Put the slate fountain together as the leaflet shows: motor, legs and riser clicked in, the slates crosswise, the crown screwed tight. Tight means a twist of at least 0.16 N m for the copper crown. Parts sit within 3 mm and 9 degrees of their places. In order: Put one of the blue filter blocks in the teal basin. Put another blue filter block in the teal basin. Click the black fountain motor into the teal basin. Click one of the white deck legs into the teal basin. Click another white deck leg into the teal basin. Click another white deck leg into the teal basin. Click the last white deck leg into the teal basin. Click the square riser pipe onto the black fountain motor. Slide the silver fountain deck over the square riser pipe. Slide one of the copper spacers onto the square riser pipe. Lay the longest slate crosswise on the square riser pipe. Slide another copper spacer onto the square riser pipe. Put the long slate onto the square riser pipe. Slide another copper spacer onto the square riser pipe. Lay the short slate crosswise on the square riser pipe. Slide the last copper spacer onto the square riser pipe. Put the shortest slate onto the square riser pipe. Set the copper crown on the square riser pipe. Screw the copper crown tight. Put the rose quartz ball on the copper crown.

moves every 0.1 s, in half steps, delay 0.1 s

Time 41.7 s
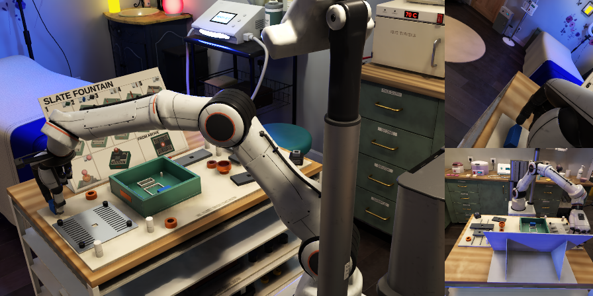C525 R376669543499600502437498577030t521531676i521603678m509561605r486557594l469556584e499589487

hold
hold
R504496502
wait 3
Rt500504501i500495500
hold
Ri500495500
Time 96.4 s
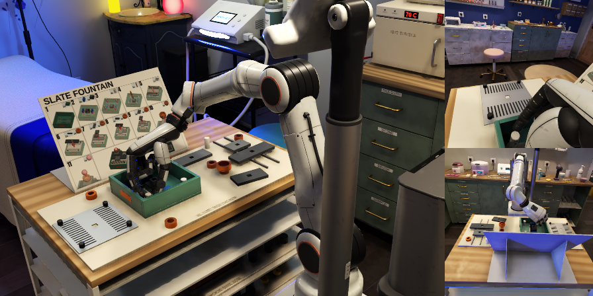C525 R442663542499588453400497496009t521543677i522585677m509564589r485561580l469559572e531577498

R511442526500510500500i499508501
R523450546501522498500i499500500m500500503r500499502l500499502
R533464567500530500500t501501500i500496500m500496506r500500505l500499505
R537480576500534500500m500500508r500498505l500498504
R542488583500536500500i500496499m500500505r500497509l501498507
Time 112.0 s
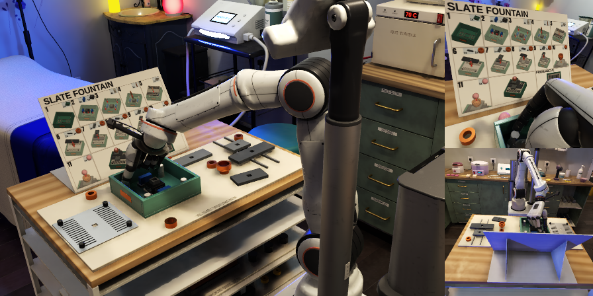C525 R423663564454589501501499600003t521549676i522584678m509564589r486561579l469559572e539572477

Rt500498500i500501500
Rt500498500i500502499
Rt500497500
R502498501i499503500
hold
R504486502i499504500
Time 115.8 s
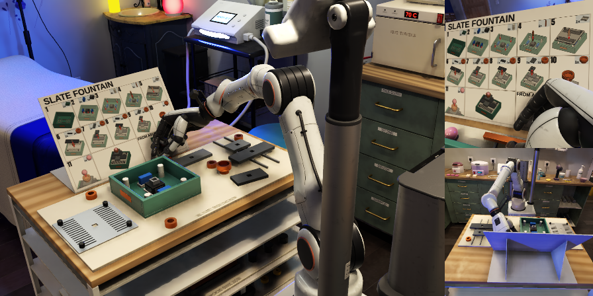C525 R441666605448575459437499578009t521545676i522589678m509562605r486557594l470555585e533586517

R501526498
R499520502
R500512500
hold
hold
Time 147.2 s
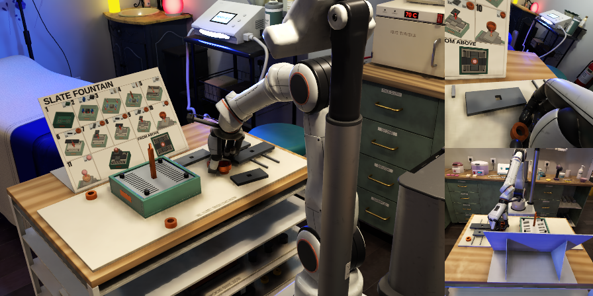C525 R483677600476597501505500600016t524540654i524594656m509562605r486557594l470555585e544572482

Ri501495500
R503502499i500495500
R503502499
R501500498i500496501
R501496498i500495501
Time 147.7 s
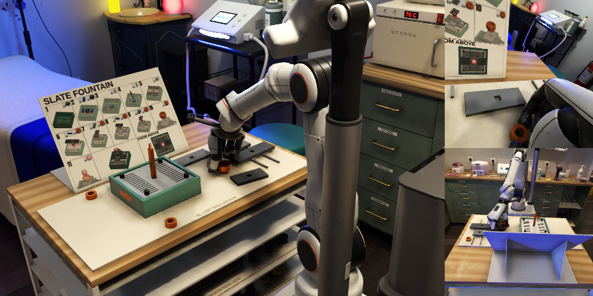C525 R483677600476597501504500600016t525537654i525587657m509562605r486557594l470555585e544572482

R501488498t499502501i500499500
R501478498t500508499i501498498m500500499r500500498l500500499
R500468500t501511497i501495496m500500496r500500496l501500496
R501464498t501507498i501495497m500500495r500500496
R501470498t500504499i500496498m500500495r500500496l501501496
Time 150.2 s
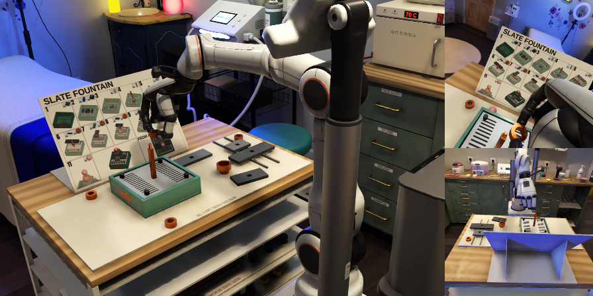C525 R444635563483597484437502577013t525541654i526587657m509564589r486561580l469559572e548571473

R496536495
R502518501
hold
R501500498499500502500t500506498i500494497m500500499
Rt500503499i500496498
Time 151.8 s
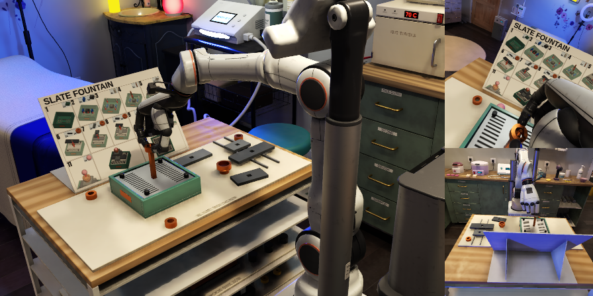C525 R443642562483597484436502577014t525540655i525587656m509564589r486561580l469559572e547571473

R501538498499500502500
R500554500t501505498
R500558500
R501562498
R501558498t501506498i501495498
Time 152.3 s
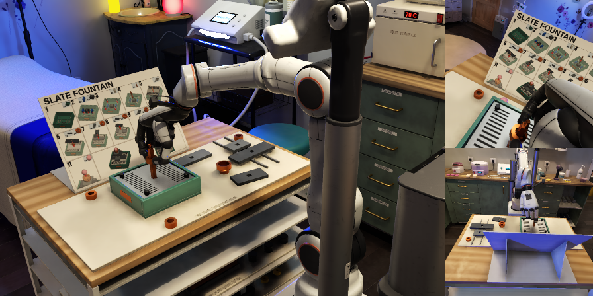C525 R442655562483597483436502577014t525540654i525587656m509564589r486561580l469559572e545571475

R503548499t501507498i501494498
R502532501t501508498i501493498
R502514501t500509497i501492497
Rt500506498i501495498m500500499
Rt500504499i500497499
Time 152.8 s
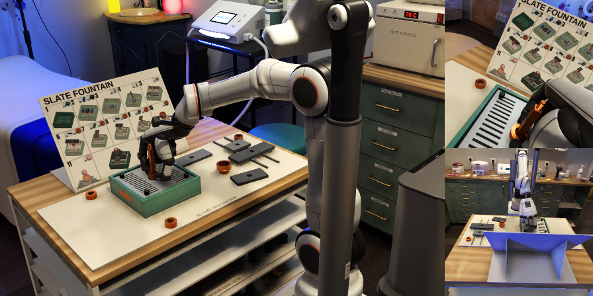C525 R442664562482597483436502577014t525540654i525586657m509564589r486561580l469559572e544571477

hold
Rt500503499i500497499
Rt500501499i500499499
Rt500499500i500500499
Rt500499500i500501500
Rt500498500i500502500
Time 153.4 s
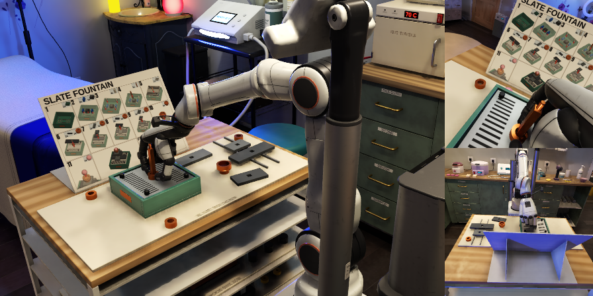C525 R442664562482597484436501577016t524539654i525588657m509564588r486561580l469559572e544571477

Rt500498500i500502500
Rt499495500i499507500m500499503r500499502l500499502
Rt499494501i499510500m500499508r500500505
Rt499498500m500499508r500498505l501497507
Rm499500509r500497509l501499504
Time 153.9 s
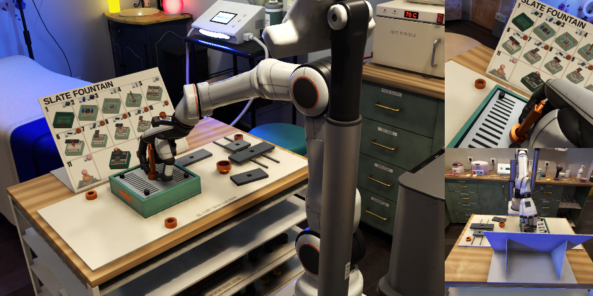C525 R442664562482597484436501577024t524533655i524595657m509563592r486560582l468559574e544571477

R500496500m499500508r500498507l501498507
R498474499t500501500i499501499m500499507r500499507l501499506
R498446499i500500499m500499504r500500503l501498504
R498426499r500500502l501500502
R506426501i500499500r500500501
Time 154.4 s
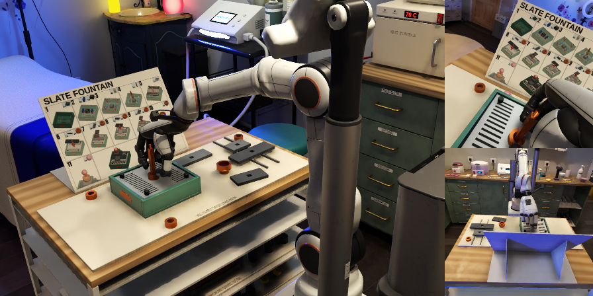C525 R442656562482597484436501577025t523534655i524599656m509562605r486557593l470555584e546571475

R537442519500498496500
R571464541499498493500l500500501
R588482553500498491500
R593492555501498489500
R596498554499498488500
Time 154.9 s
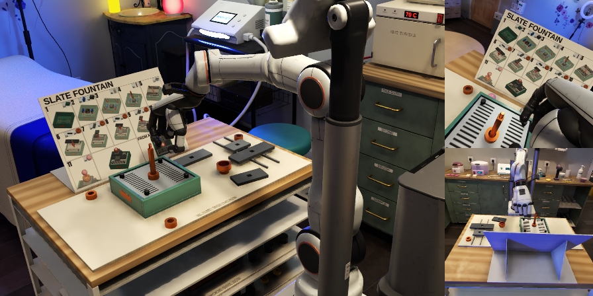C525 R454645570486598484435503576024t523534655i524599656m509562605r486557594l470555585e548571474

R595504552499498488500
R595506552499498488500
R593508551501498489500
R589510549501498489500
R590510547499498488500
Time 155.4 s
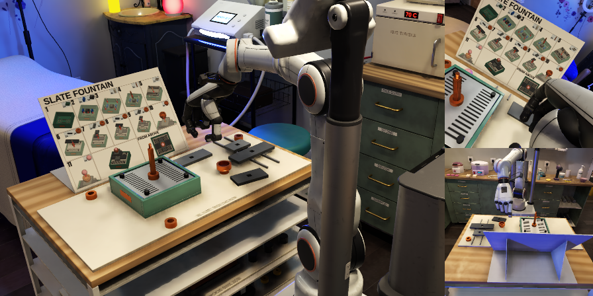C525 R480646584495599484435509575024t523534655i524599656m509562605r486557594l470555585e548571477

R589512546500498487500
R590516547502498488500
R590522547501498489500
R589526549501498489500
R583536548502498488500
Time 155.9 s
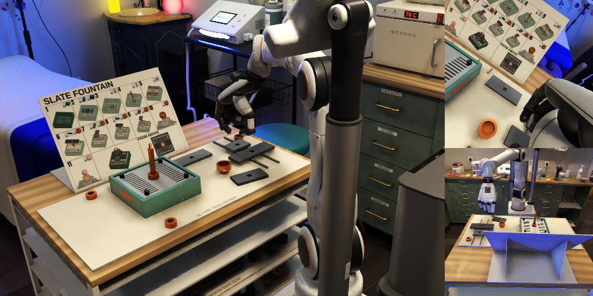C525 R505650597504599485434515574024t523534655i524599656m509562605r486557594l470555585e548572485

R573546542501498489500
R550550529502498492500
R527544514501500494500
R508524502
hold
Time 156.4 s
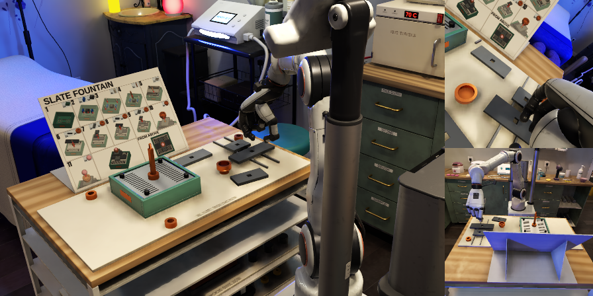C525 R523662607512598485435520573024t523534655i524599656m509562605r486557594l470555585e549574495

R499498497
hold
hold
hold
R499498497
hold
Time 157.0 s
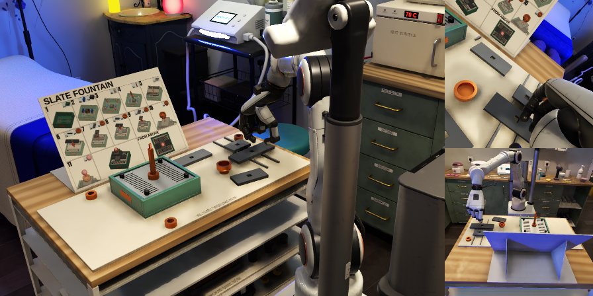C525 R522663607513598485435520573024t523534655i524599656m509562605r486557594l470555585e549574494

R499500497
hold
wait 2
Rt499495505i499505505
Rt496491514i498511516
Rt498488519i498512520
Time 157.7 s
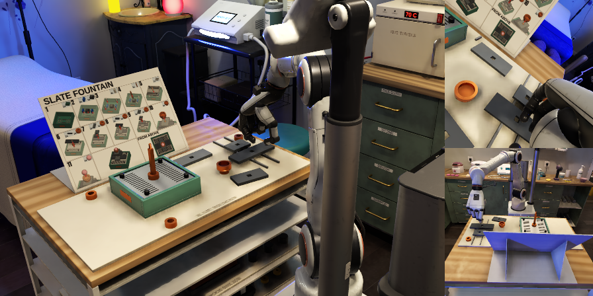C525 R522663607513598485435520573029t523531658i523602660m509562605r486557594l470555585e549574494

Rt500493514
Rt502497507i500502505
Rt500498502
Rt501499501
Rt501498500
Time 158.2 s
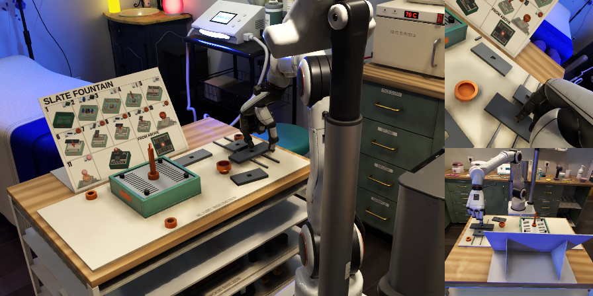C525 R522663607513598485435520573044t522521676i521613678m509562605r486557594l470555585e549574494

Rt499499500
hold
R501498498t499500500
R501496498
hold
hold
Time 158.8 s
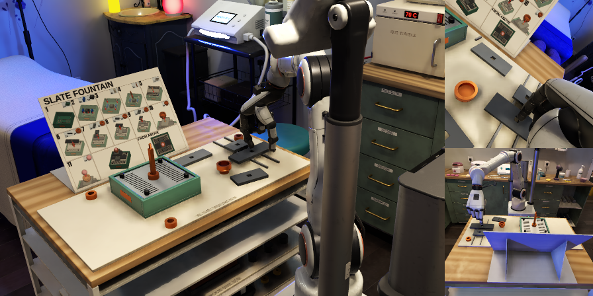C525 R522662607513598485435520573046t521520676i521613678m509562605r486557594l470555585e549574494

hold
R502508496
R503514495
R502516496502500501500
R502514496
R509510487
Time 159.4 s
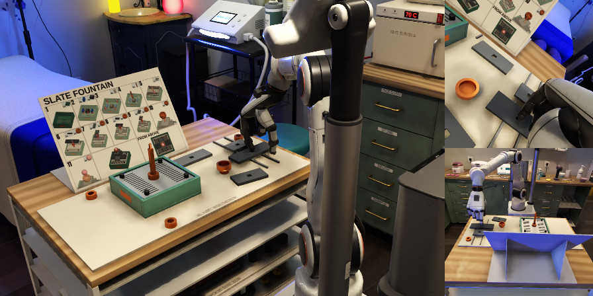C525 R523665606512598486435519573046t521520676i521613678m509562605r486557594l470555585e549574494

R516504479
R520504474
R520504474
R519502472
R516500474
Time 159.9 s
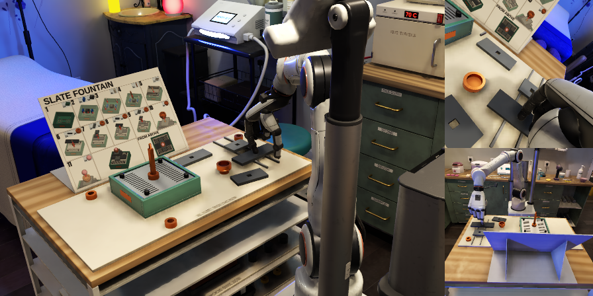C525 R526666602512598487435518574047t521520676i521614678m509562605r486557594l470555585e550573489

R508490484
R503476495
R500458500
R502450501
R501466498
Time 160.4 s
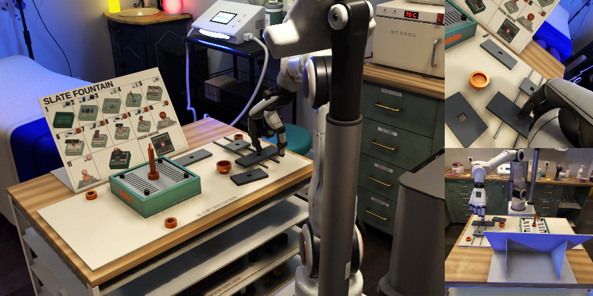C525 R528660599512598486435518573046t521520676i521613678m509562605r486557594l470555585e550572485

hold
R500498500
hold
R499500502t500501499i500497495
R488498514501502507500t500505491i500495491
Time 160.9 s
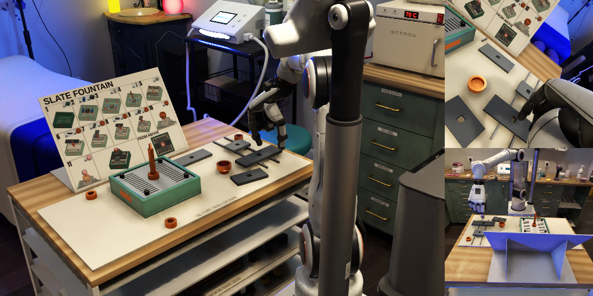C525 R528657599512598486435519573046t521520676i521613678m509562605r486557594l470555585e550572485

R479500527503504515500i500496491
R474522536507506522500t500501497i500498494
R472544537507508526500t500501498
R481550524505506521500t499502496
R492540507504504513500t500502495
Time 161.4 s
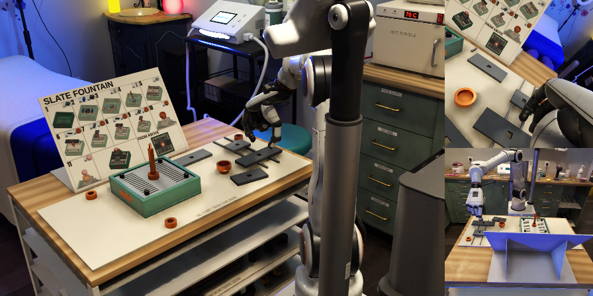C525 R522662607497599488436507576038t521524670i521607667m509562605r486557594l470555585e550573491

R499522497t500500498
hold
hold
hold
R501514498502502501500
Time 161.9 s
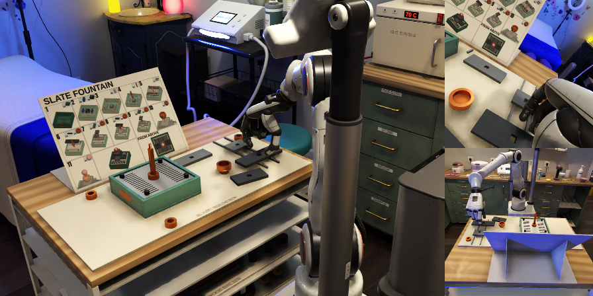C525 R520667608491599490437502577036t521526665i521607666m509562605r486557594l470555585e551574493

R501528498
R501534498
R501528498502500501500
R501516498
hold
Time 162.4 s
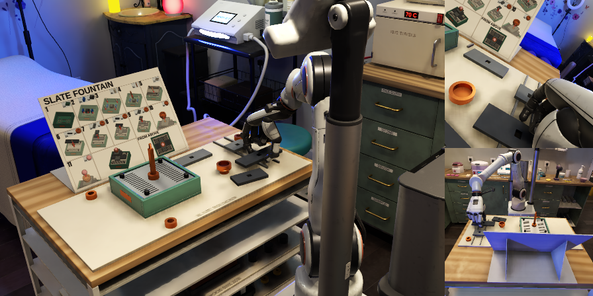C525 R520674608491599491437501578036t521526665i521607666m509562605r486557594l470555585e551574494

hold
R500508500t501504491i501495491
R498514499
R499512497t501504492i501496493
R501504498t500499503i501496498
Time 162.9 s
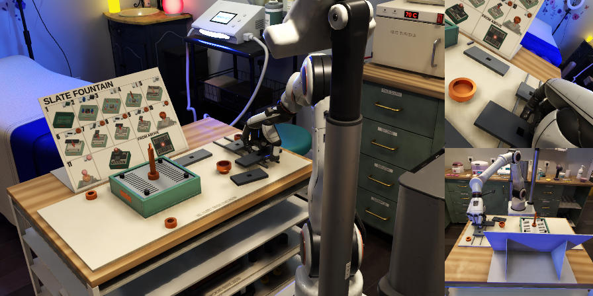C525 R520676608491599491437501578030t522530657i523602658m509562605r486557594l470555585e551574495

R501500498t500502503i500497500
Rt500509500i501492498m500500497r500500496l500501497
R501504498t500517496i502486495m500500495l501501496
R501504498t501518495i503485494r500500496
Rt501518494i503483493m500500495r500500496l501501496
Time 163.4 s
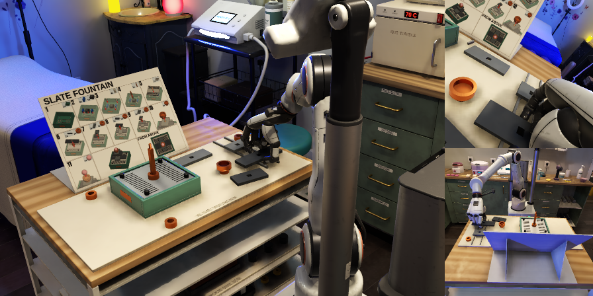C525 R521676608491599491437501578027t523532658i523599657m509562601r486557590l470556581e551574495

Rt502518491m500500496r500500496
R500500500m500500496r500501496l501501497
Rm500500496r500501496l500501497
R502496501t501518494m500500496r500501496l500501497
R502492501m501500496r499501496l500501497
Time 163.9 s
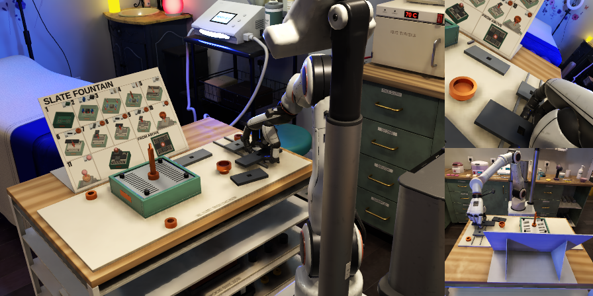C525 R521677608490599491437501578027t523532655i524599656m509562594r486558584l470558576e551574495

R501486498m501501496r499501497l500501497
R499478497
R499464497m500502498r500502498
R499454497
R499466497
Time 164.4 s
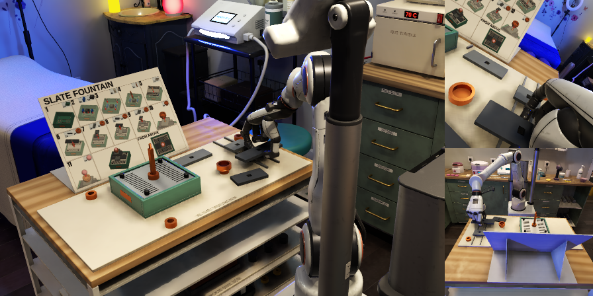C525 R521670608490599492437501578028t523532655i524599656m510564589r486560580l469559573e551573492

R498486499
hold
hold
R497470496499510502500
R490442493499520502500
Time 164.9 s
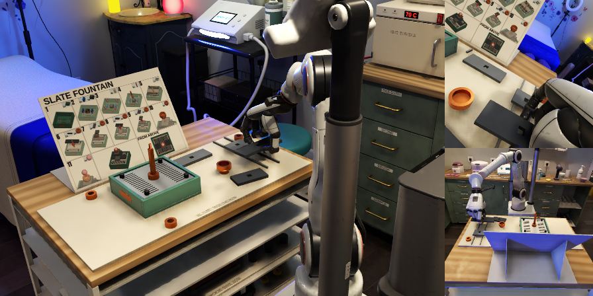C525 R520668608490599491438501579028t523532655i524599656m510564589r486560580l469559573e551573492

R474428484502526501500
R460434477503532499500
R450444467501536498500
R442452461500536500500
R441460458500534500500
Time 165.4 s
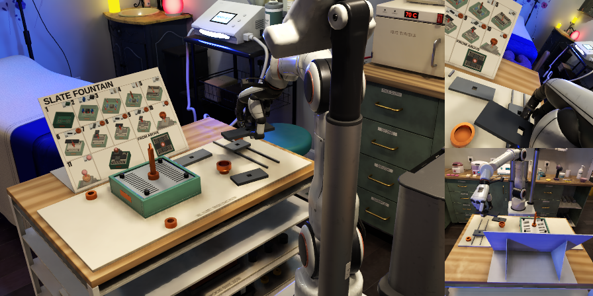C525 R511651602487599495464500593028t523532655i524599656m510564589r486560580l469559573e550571477

R441462458500534500500
R440466460500534500500
R439470461500532500500
R436474462500532500500
R430472461500536500500
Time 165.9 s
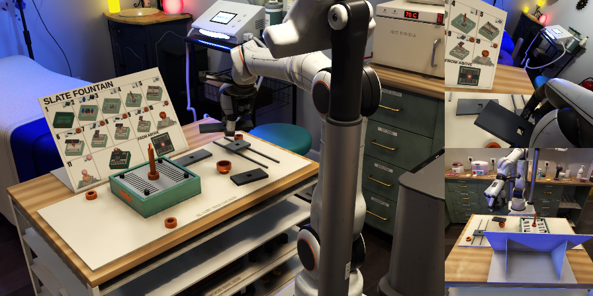C525 R494642592486599500496499600028t523532655i524599656m510564589r486560580l469559573e552571465

R426474461500536500500
R427478462500536500500
R426482459497536501500
R425482454497536501500
R427486453498536499500
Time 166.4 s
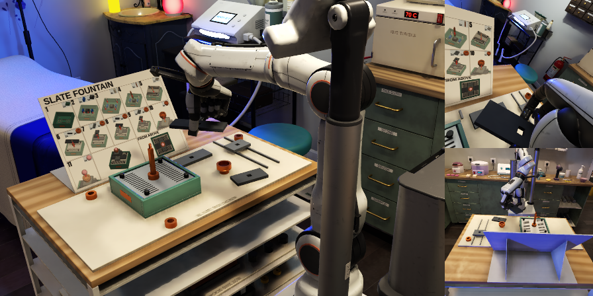C525 R474636581487599507531498595028t523532655i524599656m510564589r486560580l469559573e551570469

R427486453498536499500
R428490456496536500500
R430494457496536500500
R429500459496536500500
R427504455496536500500
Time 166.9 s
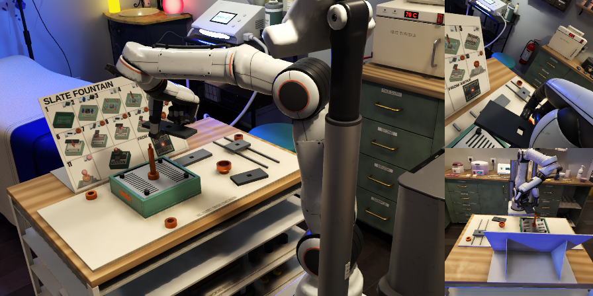C525 R454633569490599512562497578028t523532655i524599656m510564589r486560580l469559573e536572478

R442516461496528500500
R463528472498520499500
R482524486497512501500
R496510495
hold
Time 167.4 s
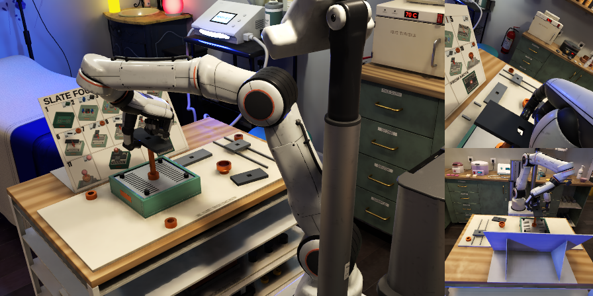C525 R443637562493599514577497563028t523532655i524599656m510564589r486560580l469559573e519577484

hold
hold
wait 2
R504498500
R506498501
hold
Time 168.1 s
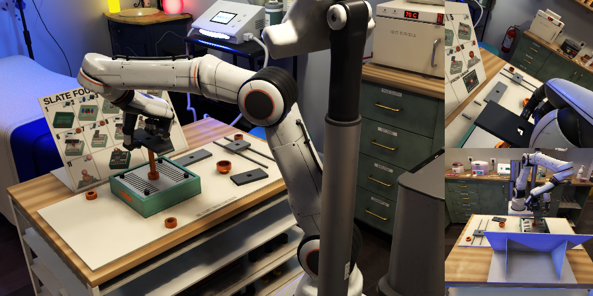C525 R443637562492599513577498564028t523532655i524599656m510564589r486560580l469559573e519577484

hold
R503500499
R504514500
R506526501
R504518502
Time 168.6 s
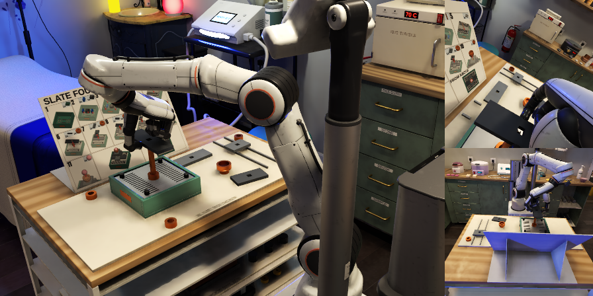C525 R443640562492599512577498564028t523532655i524599656m510564589r486560580l469559573e520577484

hold
R503496499
hold
hold
R503496499501502498500
R504498497
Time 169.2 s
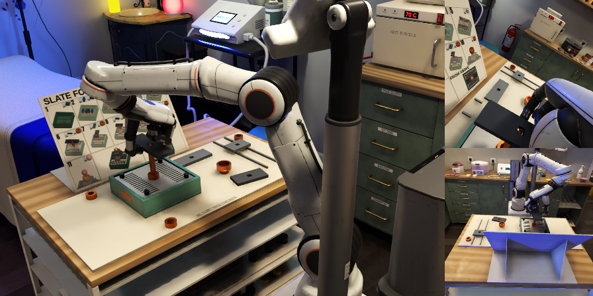C525 R444642563492599512577498564028t523532655i524599656m510564589r486560580l469559573e520577484

R503504499502500501500
R503510499
R503506499
hold
hold
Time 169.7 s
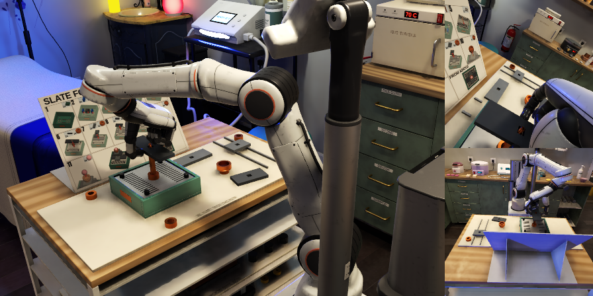C525 R444644562493599514577497563028t523532655i524599656m510564589r486560580l469559573e520577484

R504522502504500505500
R503548504511498510500
R502564501
R503564499503500504500
R503554499
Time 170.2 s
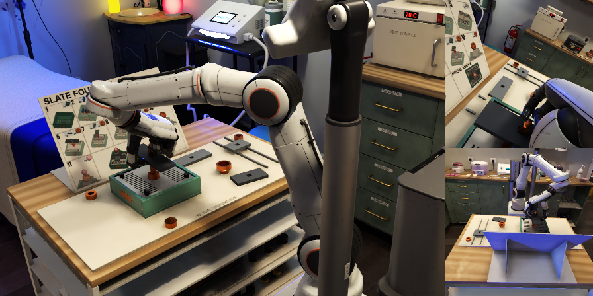C525 R443653563488598518577497564028t522532655i524599656m510564589r486560580l469559573e521576483

R501536498
R501518498
hold
hold
Rt503517495r499501499
